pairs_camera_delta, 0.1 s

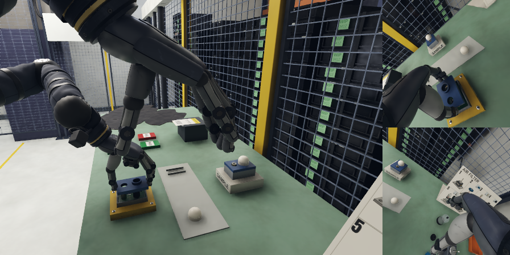R -22 16 266, 0 94 34, 97 -8 23, 96, tips 15 -12 123, 21 106 124, 4 106 125, -13 107 122, -28 104 102. L -156 145 570, 0 94 34, -95 11 -30, 69, tips 15 -7 125, 24 -91 126, 6 -91 125, -10 -43 56, -22 -42 51. Camera 390, 0 -94 -34

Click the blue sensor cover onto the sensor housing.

R: position x=+0 y=+0 z=+0 | L: position x=-2 y=+3 z=+0 rotation rx=-0.2 ry=+0.2 rz=+0.2 grip=-15 thumb thumb_x=+3 thumb_y=-48 thumb_z=-13 index index_x=-2 index_y=+26 index_z=-2 middle middle_x=-1 middle_y=+26 middle_z=-5 ring ring_x=+0 ring_y=+0 ring_z=+0 little little_x=+1 little_y=+1 little_z=+1
